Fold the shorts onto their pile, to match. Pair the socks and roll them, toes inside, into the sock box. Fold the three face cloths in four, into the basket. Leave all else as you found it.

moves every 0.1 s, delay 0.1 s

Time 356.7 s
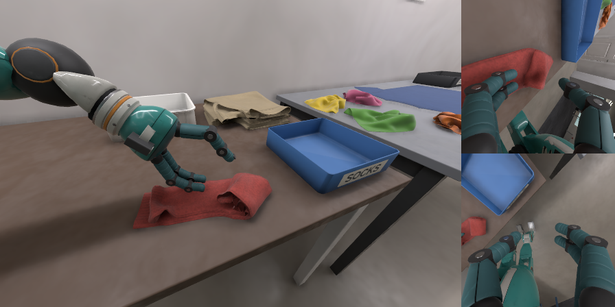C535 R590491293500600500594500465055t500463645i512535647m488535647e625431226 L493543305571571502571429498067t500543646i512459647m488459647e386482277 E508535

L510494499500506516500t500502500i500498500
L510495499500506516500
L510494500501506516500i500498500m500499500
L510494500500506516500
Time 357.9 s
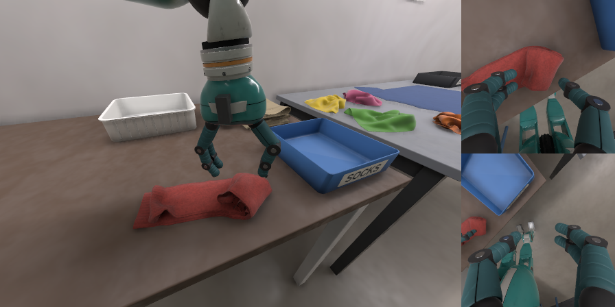C535 R590491293500600500594500465055t500463645i512535647m488535647e625431226 L507541303505600502595495471065t500541646i512459646m488460646e432469298 E508535

L513504498505506516500t500501500
L513504498505507516500
L513505498505507516500t500499500
L513505498506507516500t500495500i500503500m500503500
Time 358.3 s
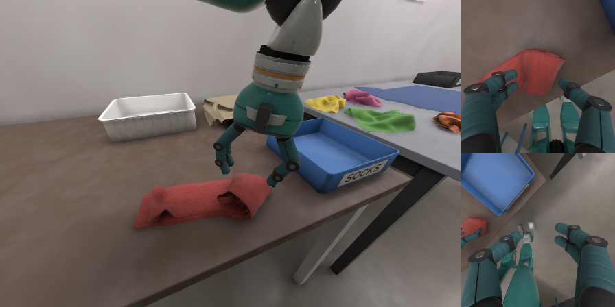C535 R590491293500600500594500465055t500463645i512535647m488535647e625431226 L512543302482598509590520462066t500542645i512459647m488460647e452467297 E508535

L512505498506506515500t500499500i500501500m500501500
L508506499504504510500
L503508499502502506500t500501500i500501500
L500509500502500503500
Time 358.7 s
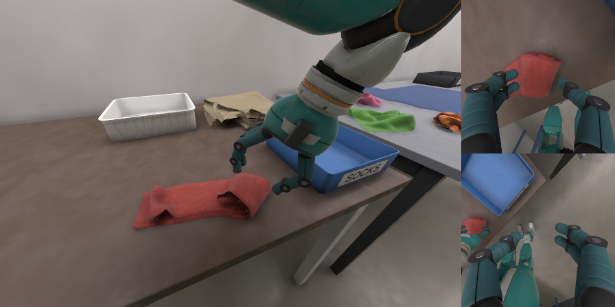C535 R590491293500600500594500465055t500463645i512535647m488535647e625431226 L515545302465592518582539458062t500540645i512461647m488461647e465468294 E508535

L500510500502500503500t500499500m500501500
L501510499502500503500
L501510499502500503500
L501510500502500503500
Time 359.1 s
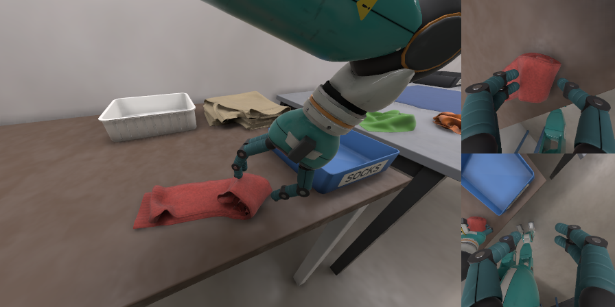C535 R590491293500600500594500465055t500463645i512535647m488535647e625431226 L515549302461590520580544459061t500540645i512461647m488461647e469471292 E508535

L501509500501500503500
L500506500501500502500
hold
hold
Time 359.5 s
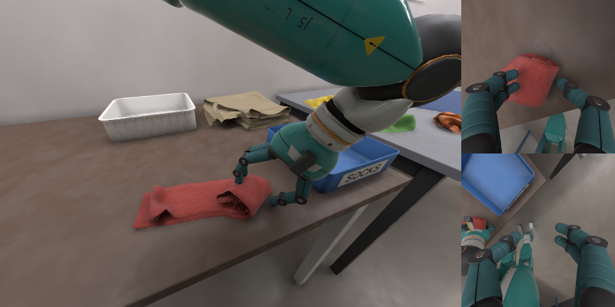C535 R590491293500600500594500465055t500463645i512535647m488535647e625431226 L516552302458588522578548460061t500539645i512461647m488462647e471473291 E508535

L499502500t500497500i500504500m500504500
L498503501499500499500t500495500
L497503501t500488499i500510499m500510499
L497503502t500485497i500512498m500512498
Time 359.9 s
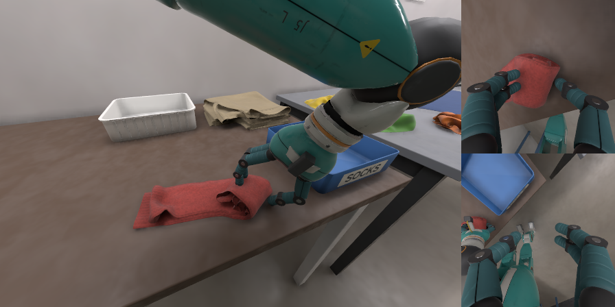C535 R590491293500600500594500465055t500463645i512535647m488535647e625431226 L515553302459589521579546459051t500534645i512465647m488466647e470473291 E508535

L498503501500500499500t500479494i500517496m500517496
L498502501t500478493i500519495m500519495
L498501501500500500500t500482494i500516496m500516496
L498501501500500501500t500489498i500511498m500512498
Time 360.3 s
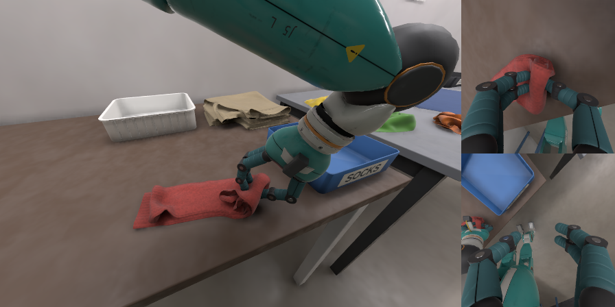C535 R590491293500600500594500465055t500463645i512535647m488535647e625431226 L514554302459589521579546460008t500510638i512485642m488485642e469473292 E508535

L499501500501500502500t500497501i500505500m500506500
L499502500501500502500t500500502i500503501m500503501
L499501501501500502500t500502502i500501501m500501501
L498501501501500503500t500501502i500501501m500501501
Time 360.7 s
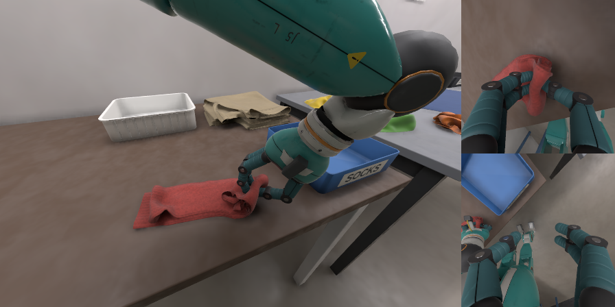C535 R590491293500600500594500465055t500463645i512535647m488535647e625431226 L513555303457587522578549460007t500510641i512487644m488487644e470474291 E508535

L498501501501500503500
L498501501501500502500t500498500i500503500m500503500
L498501501501500502500t500491497i500508498m500508498
L499501501501500502500
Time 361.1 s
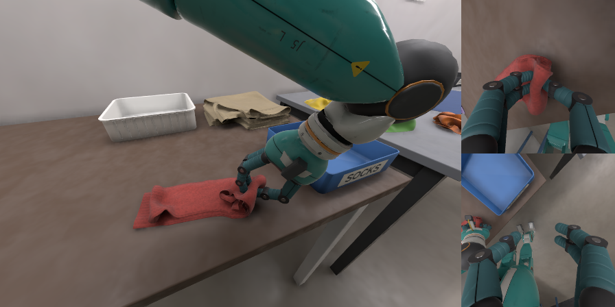C535 R590491293500600500594500465055t500463645i512535647m488535647e625431226 L513555303453585524576552461005t500510642i512487645m488488645e471474290 E508535

L499501501501500501500t500494498i500506498m500506498
Lt500497499i500504499m500504499
Lt500499501i500502500m500502500
Lt500498500i500503500
Lt500492497i500508497m500507497
Lt500491496i500509497m500509497
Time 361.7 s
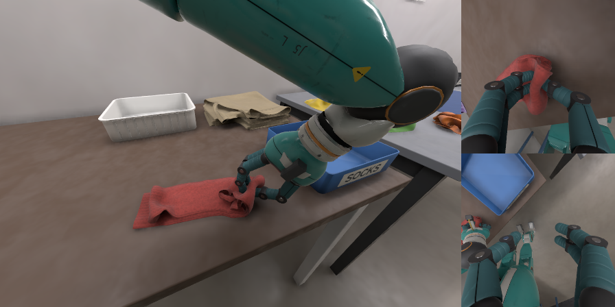C535 R590491293500600500594500465055t500463645i512535647m488535647e625431226 L512555303453585524575553461005t500510644i512488646m488488646e472474290 E508535

Lt500493497i500508497m500508497
Lt500494498i500506498m500506498
Lt500495498
Lt500496499i500505499m500505499
Lt500497499i500504499m500504499
hold
Lt500498500i500503499m500503499
L499500500499499498500t500499500i500502499m500502499
L497498500496497491500t500500501i500501500m500501500
L495496501494495486500t500499500i500502500
L493496502494494484500
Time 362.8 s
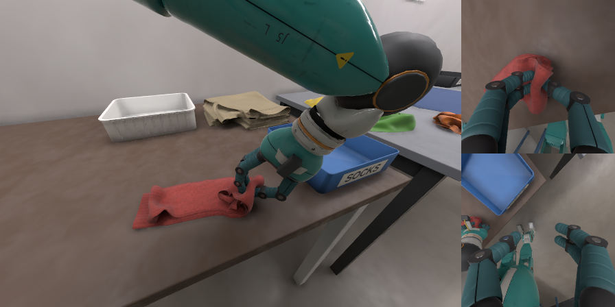C535 R590491293500600500594500465055t500463645i512535647m488535647e625431226 L511554303462591518582542462007t500511645i512488646m488488646e464473293 E508535

L493496502494494483500t500499500
L494495501493495483500i500501500
L494495501493495484500
L494496501493494484500t500500499m500501500
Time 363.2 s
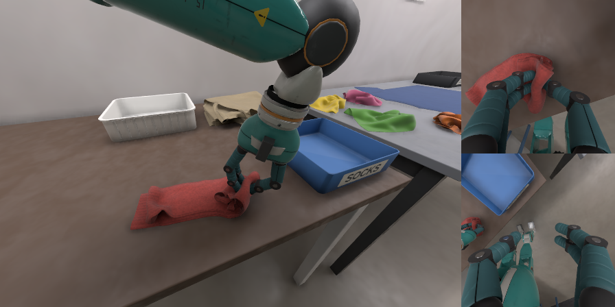C535 R590491293500600500594500465055t500463645i512535647m488535647e625431226 L509552304484598507593517466007t500512645i512488647m488488646e447472297 E508535

L493497501494494484500t500501500
L492497501495494483500i500501500
L492498501496493483500t500501501i500499500
L492499501497493484500i500499500
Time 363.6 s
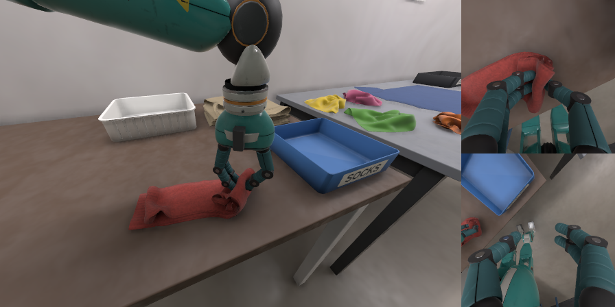C535 R590491293500600500594500465055t500463645i512535647m488535647e625431226 L507551304509600499596491475008t500513645i512488647m488488647e429475297 E508535

L491499500497493484500
L491498500497493483500i500501500
L491499501497493483500i500501500e463507487
L492499501497494484500t500499500
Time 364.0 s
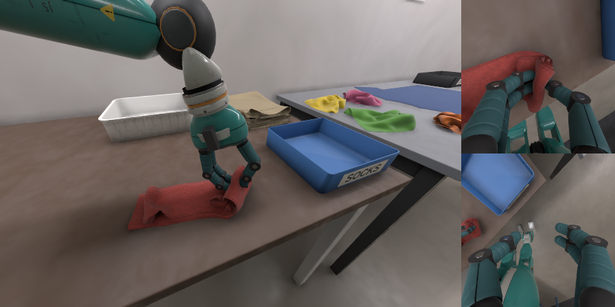C535 R590491293500600500594500465055t500463645i512535647m488535647e625431226 L504551305533594497593467486009t500514646i512488647m488488647e412478292 E508535

L492499500497494484500
L492500499497493483500t500499499
L493499501498494486500
L496499501499497492500t500499499
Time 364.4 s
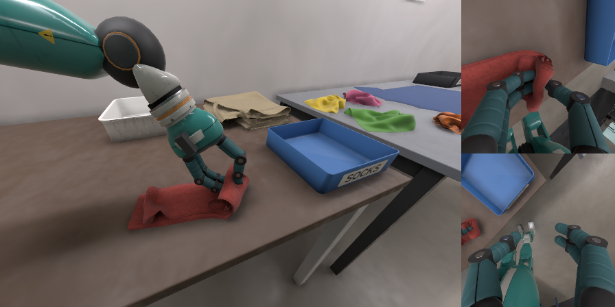C535 R590491293500600500594500465055t500463645i512535647m488535647e625431226 L501550305554584498584446496009t500514646i512488647m488488647e399483285 E508535

hold
hold
Lt500498500
L499500499500499499500
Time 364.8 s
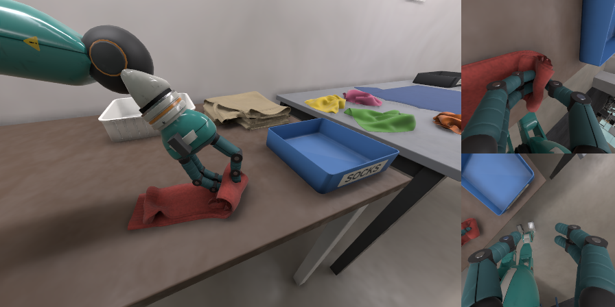C535 R590491293500600500594500465055t500463645i512535647m488535647e625431226 L501550305556583498583444497008t500513645i512488647m488488647e398483285 E508535

L497498499501496494500
L495496499501494490500
L495495500501494488500m500500499
L495495500501494488500m500500499
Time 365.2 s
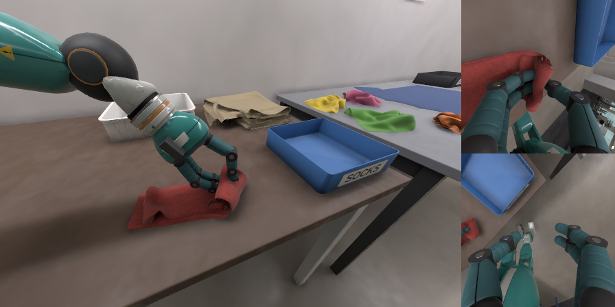C535 R590491293500600500594500465055t500463645i512535647m488535647e625431226 L499548305566575503575434502008t500513646i512488647m488488647e392485280 E508535

L495495500500494488500t500499499m500501500
L496495499500494488500m500500501
L496496499501494488500
L495497499501494489500m500501500
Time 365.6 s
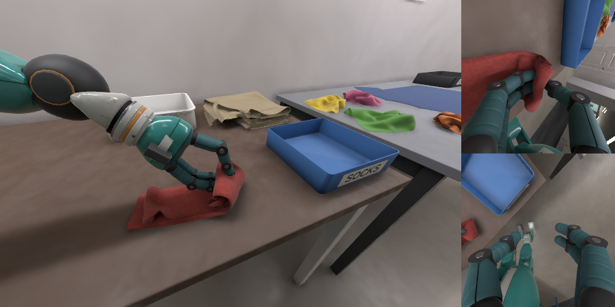C535 R590491293500600500594500465055t500463645i512535647m488535647e625431226 L497546305577562510562422507008t500513645i512488647m488487647e385488273 E508535

L493499498501494492500t500500499
L491501498501495493500t500501500
L491502497501495493500t500500501
L491503497501495494500m500502499
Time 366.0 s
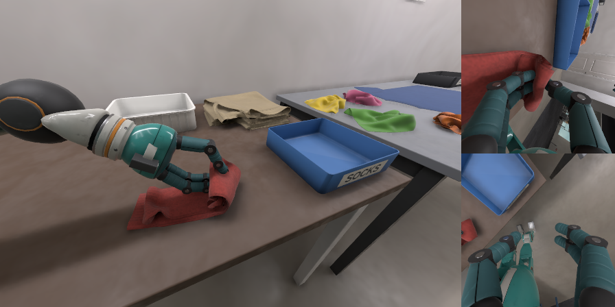C535 R590491293500600500594500465055t500463645i512535647m488535647e625431226 L494546304583553517552415511009t500514645i512488647m488487647e380490267 E508535

L491503497502495494500t500499500
L492504497501496495500
L492505497501497497500
L492506498
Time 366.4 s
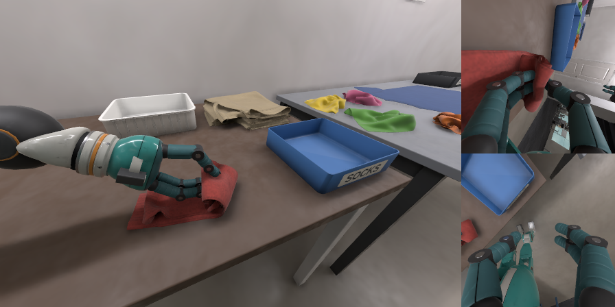C535 R590491293500600500594500465055t500463645i512535647m488535647e625431226 L490547303585547523545412512008t500513646i512488647m488488646e376493262 E508535

L493507498500499499500
L493507498500498499500
L493507498500498499500
L494506498m500499500
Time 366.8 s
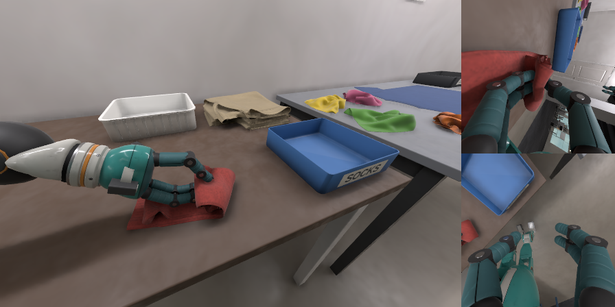C535 R590491293500600500594500465055t500463645i512535647m488535647e625431226 L487550303585546525544411513008t500513645i512488647m488488646e375492260 E508535

L496503500
hold
hold
Lm500501500
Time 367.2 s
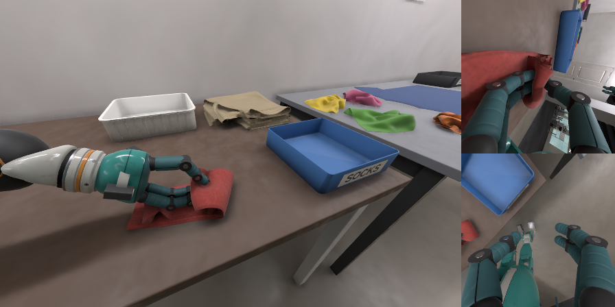C535 R590491293500600500594500465055t500463645i512535647m488535647e625431226 L486551303585546526544411513009t500513645i512488647m488487647e375490261 E508535

L500499500t500504500i500496500m500496500
L500497500t500505500
L499496500t500507500i500494500m500494500
L498496499t500507500i500493500m500494500
L498495499i500494500m500495500
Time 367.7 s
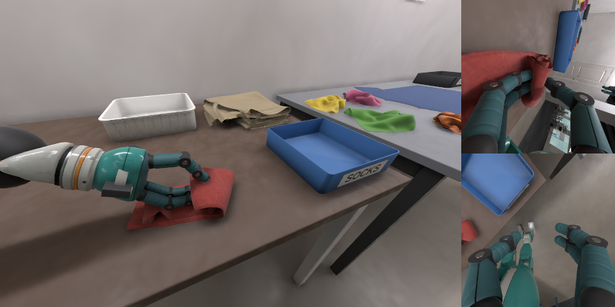C535 R590491293500600500594500465055t500463645i512535647m488535647e625431226 L486550302585546526544411513021t500520646i512482647m488482647e374489261 E508535

L499495499t500507500i500492500m500493500
L499495500m500494500
L498496500t500508500i500492500m500491500
L497495500t500505500i500495500m500495500
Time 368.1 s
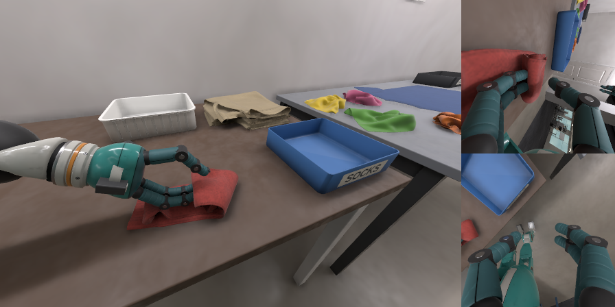C535 R590491293500600500594500465055t500463645i512535647m488535647e625431226 L485548302585546526544411513035t500527646i512474647m488475647e373488260 E508535

L496496499500500501500t500506500i500494500m500493500
L494496498499500502500t500505500i500495500m500495500
L493496497499501502500t500505500i500495500m500495500
L494495498500501502500t500505500i500494500m500495500
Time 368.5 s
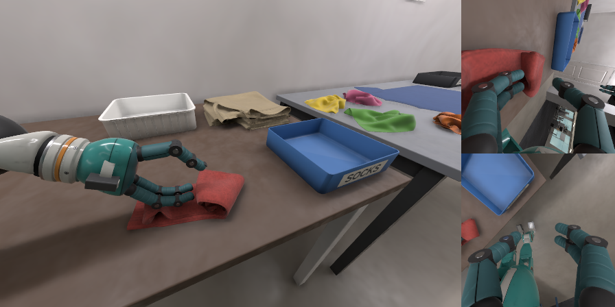C535 R590491293500600500594500465055t500463645i512535647m488535647e625431226 L482546302584548525546412513048t500533646i512468647m488468647e372484260 E508535

L494496499499501502500i500496500
L494496498499501502500t500504500i500495500m500495500
L494495498500502502500t500503500
L493496498499502503500t500504500i500496500m500495500
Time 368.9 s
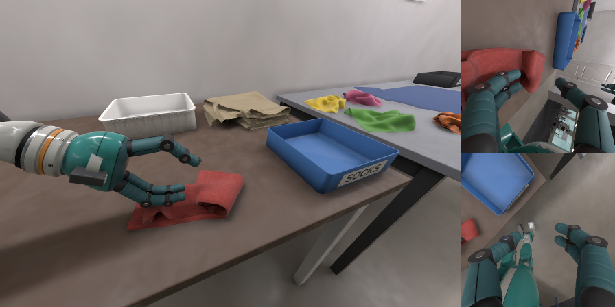C535 R590491293500600500594500465055t500463645i512535647m488535647e625431226 L480544301583550523549414513058t500538646i512463647m488463647e371479260 E508535

L493496498m500497500
L495497498499501502500
L498498499
L500499500500500500500t500501500i500499500
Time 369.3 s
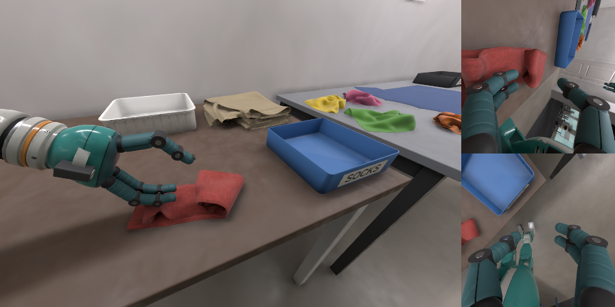C535 R590491293500600500594500465055t500463645i512535647m488535647e625431226 L477543300582553521551415514063t500540646i512461647m488461647e370477258 E508535

hold
hold
L504498500499502506500t500501500i500499500m500499500
L508496501498504512500
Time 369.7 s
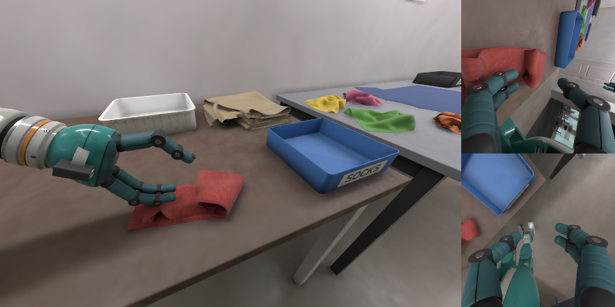C535 R590491293500600500594500465055t500463645i512535647m488535647e625431226 L478542300581556520554417514064t500541646i512460647m488460647e371475260 E508535

L510494503498504516500t500502500i500498500m500498500
L510496502497504517500t500501500i500499500m500499500
L510494503497504517500t500502500i500498500m500498500
L510494503497504518500t500501500i500499500m500499500
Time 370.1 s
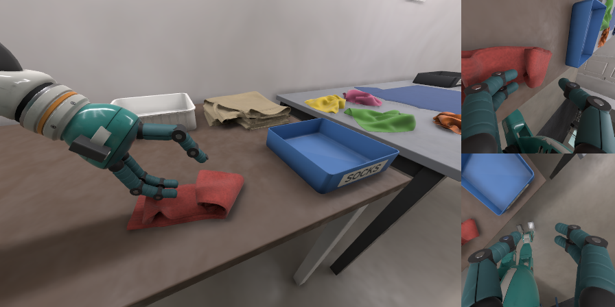C535 R590491293500600500594500465055t500463645i512535647m488535647e625431226 L482540301566574513573433512066t500542646i512459647m488459647e377473269 E508535

L511495503497504518500t500502500i500498500m500498500
L511495502496505517500t500501500i500499500m500499500
L511495502496505518500t500502500i500498500m500498500
L511495503497504518500m500498500
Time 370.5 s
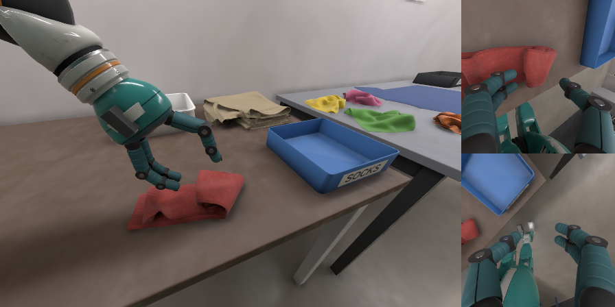C535 R590491293500600500594500465055t500463645i512535647m488535647e625431226 L486538302545589506589455510069t500544646i512458647m488458647e389470281 E508535

L511498502498504518500
L510501502499505518500m500499500
L510504501500505518500
L511505501500505518500
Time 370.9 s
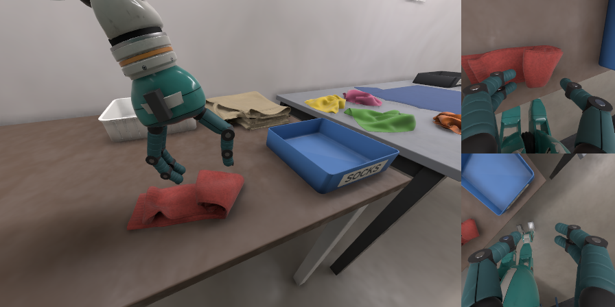C535 R590491293500600500594500465055t500463645i512535647m488535647e625431226 L490539302520598502598480504071t500545646i512457647m488456647e405468291 E508535

L511505501500504518500
L511505502500504518500t500499500m500501500
L511505501500505519500
L511505501500505519500
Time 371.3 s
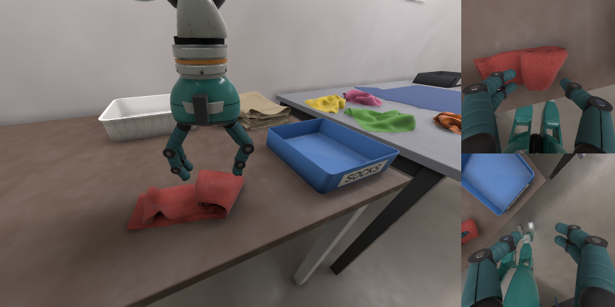C535 R590491293500600500594500465055t500463645i512535647m488535647e625431226 L494541302493600501600507497071t500545646i512457647m488457647e426466297 E508535

L511505501500504518500
L511506502501504518500
L508507501501504514500
L504509500500502509500
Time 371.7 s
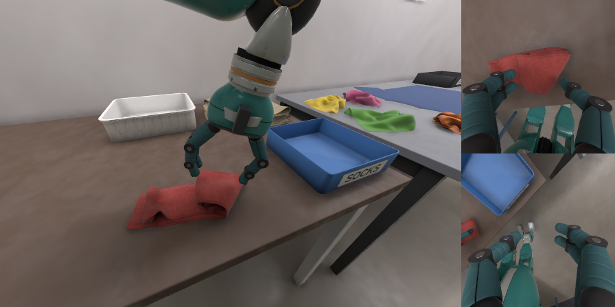C535 R590491293500600500594500465055t500463645i512535647m488535647e625431226 L498544303468595503594532491070t500544646i512457647m488457647e445467298 E508535

L501510500500500505500
L500511500501500504500
L500511500501500504500
L501511499501500504500
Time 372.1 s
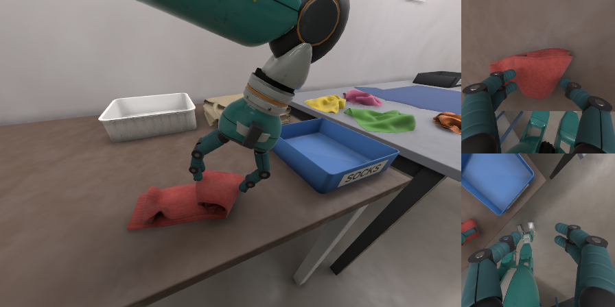C535 R590491293500600500594500465055t500463645i512535647m488535647e625431226 L498548303461592504592539492070t500544646i512457647m488457647e450470297 E508535

L501511500501500504500
L500511500500500504500
L500508500500500503500
L500504500
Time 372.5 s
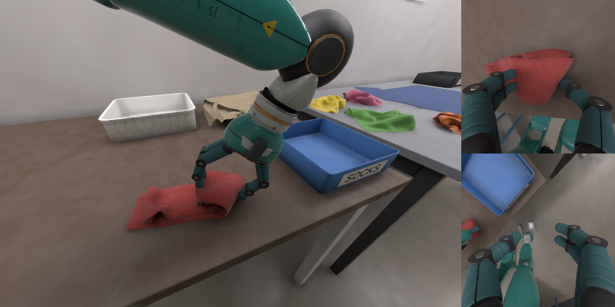C535 R590491293500600500594500465055t500463645i512535647m488535647e625431226 L498552303456590504589544492070t500544646i512457647m488457647e454473296 E508535

hold
hold
hold
L499502500500500498500t500499500
L498503500500500495500t500493500i500505500m500505500
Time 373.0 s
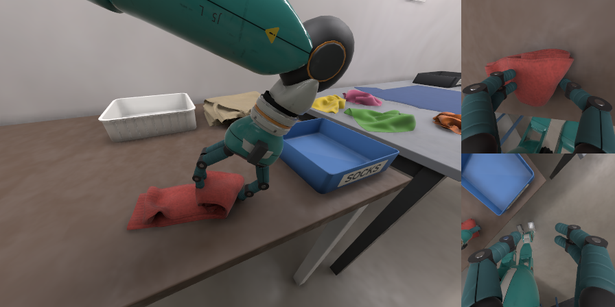C535 R590492293500600500594500465055t500463645i512535647m488535647e625431226 L498552303457590504590543492069t500543645i512457647m488457647e454473296 E508535

L497504500499500493500t500485498i500512499m500512499
L496504500499500493500t500476495i500519497m500519497
L497503500499500493500t500476494i500520496m500520496
L498502500499500493500t500485496i500514497m500514497
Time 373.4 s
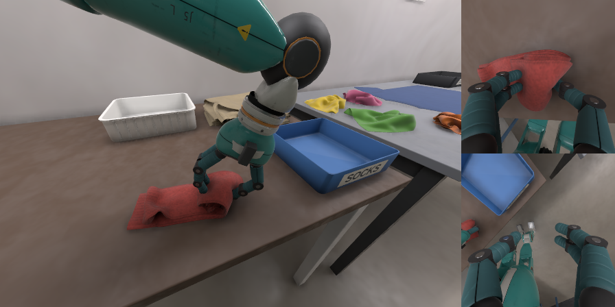C535 R590491293500600500594500465055t500463645i512535647m488535647e625431226 L497554303467594503594533491032t500522642i512473645m488473644e447473297 E508535

L498502500500500493500t500498500i500504500m500504500
L498503500500500494500t500509504i500495502m500495502
L498503500t500516505i500490503m500490503
Lt500512504i500493503m500493503
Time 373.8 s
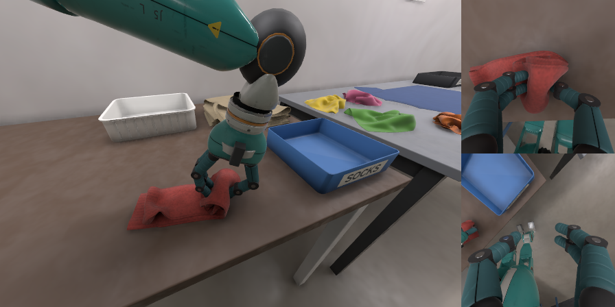C535 R590491293500600500594500465055t500463645i512535647m488535647e625431226 L497555303474597503596526491034t500525644i512474645m488474645e441473297 E508535

L499501500500500501500t500508502i500496501m500495502
Lt500500501i500502501m500502501
L498501500500500502500t500494499i500505499m500505499
Lt500487496i500511497m500511497
